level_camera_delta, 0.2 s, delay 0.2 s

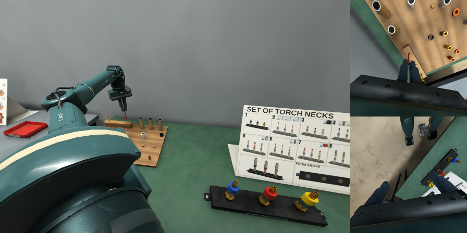R 326 147 -57, 0 100 0, -64 0 76, 110. L -302 338 629, -1 100 0, -77 0 -64, 7. Base. Head 50 32. Camera 488, 0 53 85, 100 0 0

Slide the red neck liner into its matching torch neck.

R500500500 L576489465500500500493 B500500500
